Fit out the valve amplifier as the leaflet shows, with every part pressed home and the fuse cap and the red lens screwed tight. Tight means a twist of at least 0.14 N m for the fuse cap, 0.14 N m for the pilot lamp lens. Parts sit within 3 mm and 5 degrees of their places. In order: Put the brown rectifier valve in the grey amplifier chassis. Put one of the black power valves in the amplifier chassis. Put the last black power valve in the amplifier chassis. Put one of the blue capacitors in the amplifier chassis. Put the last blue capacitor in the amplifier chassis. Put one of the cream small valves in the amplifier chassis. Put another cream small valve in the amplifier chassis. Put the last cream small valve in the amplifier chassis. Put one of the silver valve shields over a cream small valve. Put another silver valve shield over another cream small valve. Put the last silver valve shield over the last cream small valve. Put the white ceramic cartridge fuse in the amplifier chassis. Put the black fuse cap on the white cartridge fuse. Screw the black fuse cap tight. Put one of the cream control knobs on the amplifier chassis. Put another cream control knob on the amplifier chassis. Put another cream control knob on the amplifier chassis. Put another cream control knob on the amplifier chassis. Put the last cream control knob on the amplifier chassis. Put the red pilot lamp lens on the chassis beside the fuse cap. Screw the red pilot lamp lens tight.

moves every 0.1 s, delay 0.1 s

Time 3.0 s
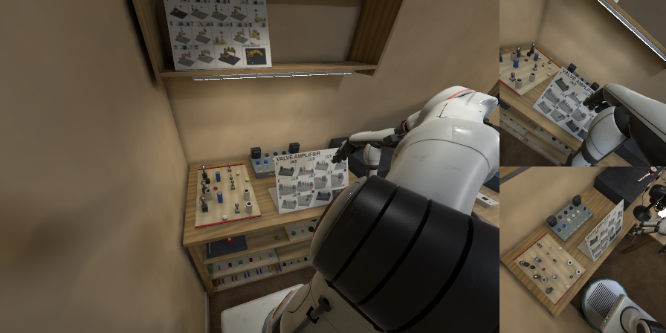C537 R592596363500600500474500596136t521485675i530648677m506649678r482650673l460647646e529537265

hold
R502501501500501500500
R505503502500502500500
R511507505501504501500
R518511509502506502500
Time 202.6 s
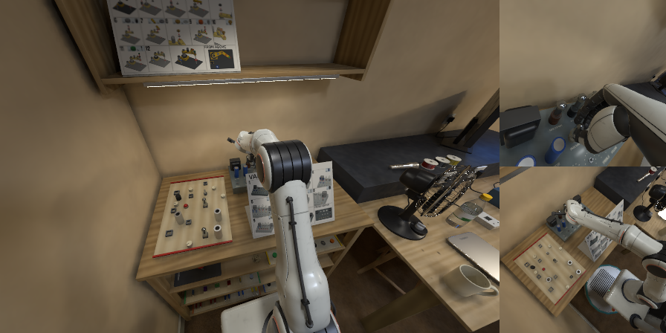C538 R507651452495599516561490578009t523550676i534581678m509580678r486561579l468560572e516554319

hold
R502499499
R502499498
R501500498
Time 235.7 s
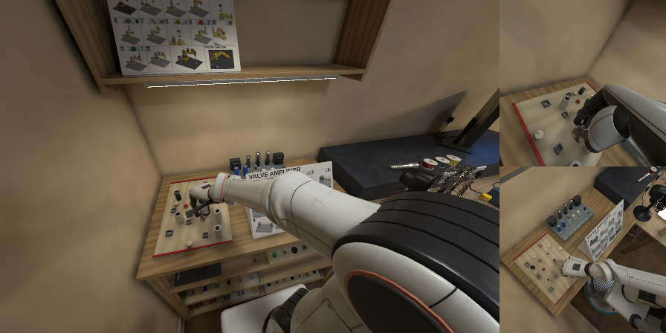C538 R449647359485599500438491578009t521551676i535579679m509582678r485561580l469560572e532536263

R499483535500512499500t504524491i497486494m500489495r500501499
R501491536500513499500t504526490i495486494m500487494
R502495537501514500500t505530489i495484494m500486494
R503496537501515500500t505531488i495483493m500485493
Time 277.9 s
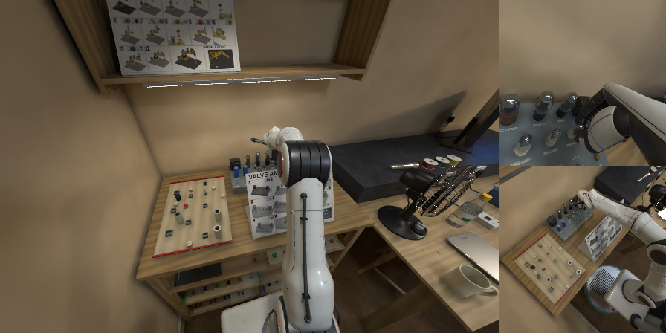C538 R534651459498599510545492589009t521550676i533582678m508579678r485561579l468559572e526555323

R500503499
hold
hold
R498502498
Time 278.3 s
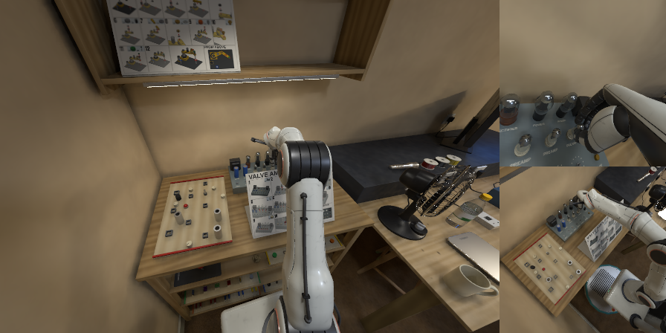C538 R534651459498599510545492589009t521550676i533582678m508578678r485561579l468559572e526555323

hold
R499502499
R499503499
hold
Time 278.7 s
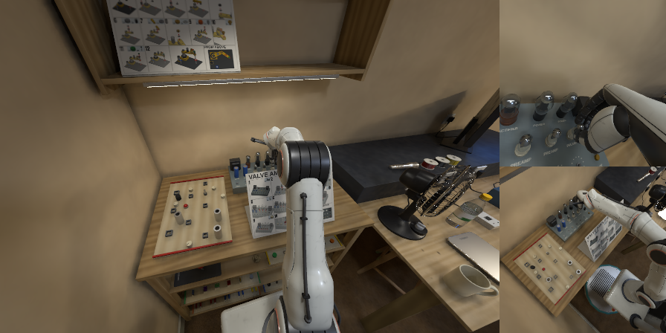C538 R534651459498599510545492589009t521550676i533581678m508579678r485561579l468559572e526555323

R500504499
R499503498
R498502499
hold
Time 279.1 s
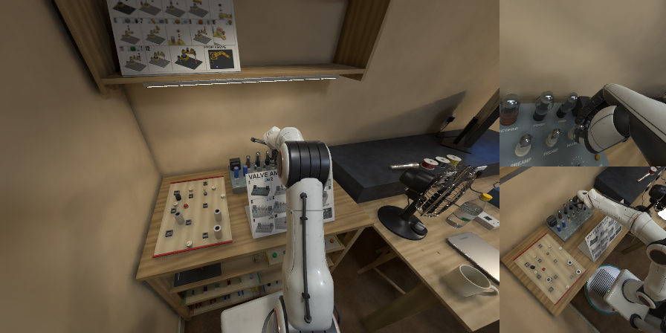C538 R534651459498599510545492589009t521550676i533582678m508578677r485561579l468559572e526556323

hold
R499503499t502529489m501495498
R500503499
hold
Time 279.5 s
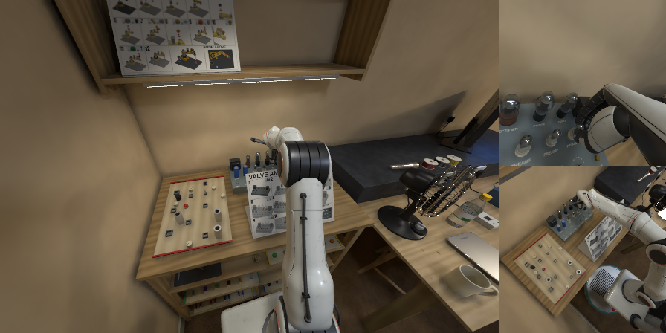C538 R534651459498599510545492589009t521550676i533582678m508579678r485561579l468559572e526556323

R498502499
hold
hold
R499502499
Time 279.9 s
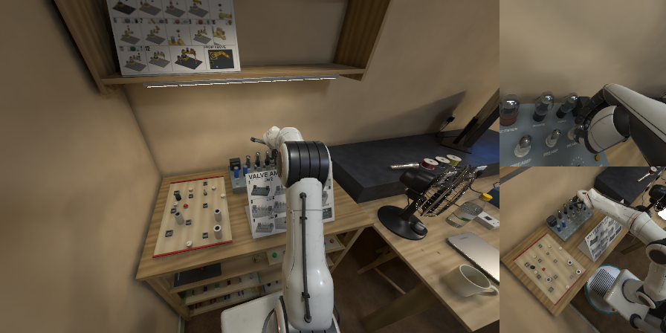C538 R534651459498600510545492589009t521550676i533582678m508579678r485561579l468559572e526556323

R500503499
hold
R499503498
R498502499
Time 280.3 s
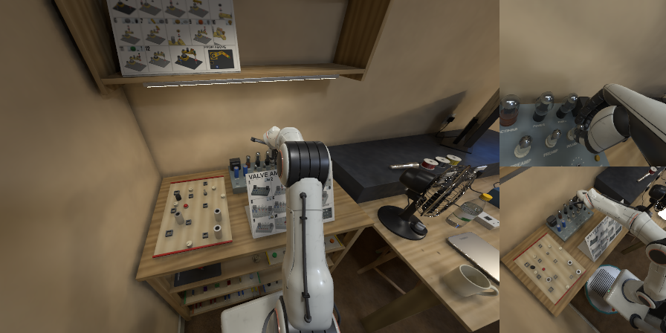C538 R534651459498600510545492589009t520550676i533581678m508580678r485561579l468559572e526556324

R497502500
R497501500
R498500501
hold
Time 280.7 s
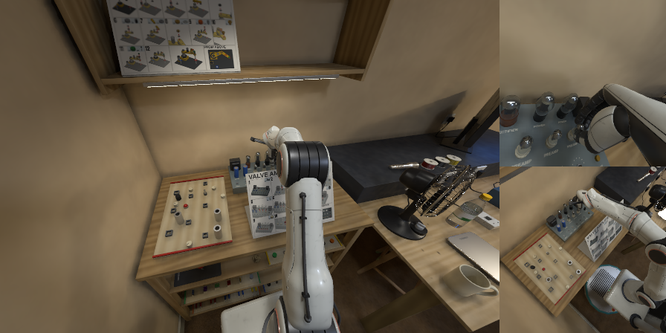C538 R533651459498600509546492589009t520550676i533582678m508580678r485561579l468559572e525556324

R498500500
R499499500
R499499501
R500498501
R501498500
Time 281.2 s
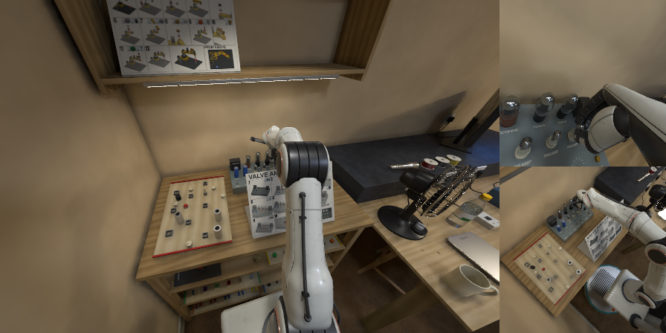C538 R533651460498600509545493589009t520550676i533581678m508580678r485561579l468559572e526557324

hold
R501500500t504528490m500492497
R500501500
R500501500
